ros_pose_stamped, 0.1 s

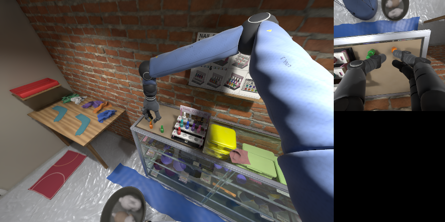R 700 99 1217, 2 4 -100, 55 83 4, 15, tips 0 -20 177, 15 18 178, -15 19 178. Base. Head 0 40. Camera 144 -3 1769, 76 0 -65, 0 -100 0
pose: {position: {x: 0.7001, y: 0.0990, z: 1.2170}, orientation: {x: 0.288, y: 0.957, z: 0.020, w: 0.006}}
gripper: {position: 0.0152}
thumb: {thumb_x: 0.0000, thumb_y: -0.0196, thumb_z: 0.1768}
index: {index_x: 0.0152, index_y: 0.0177, index_z: 0.1778}
middle: {middle_x: -0.0152, middle_y: 0.0185, middle_z: 0.1785}
base: {forward: 0.0000, left: 0.0000, turn_left: 0.000}
head: {pan: -0.001, tilt: 0.701}

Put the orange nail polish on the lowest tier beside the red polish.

pose: {position: {x: 0.7097, y: 0.1186, z: 1.2017}, orientation: {x: 0.296, y: 0.955, z: 0.025, w: 0.011}}
gripper: {position: 0.0151}
thumb: {thumb_x: 0.0000, thumb_y: -0.0195, thumb_z: 0.1769}
middle: {middle_x: -0.0152, middle_y: 0.0180, middle_z: 0.1782}
head: {pan: 0.002, tilt: 0.701}
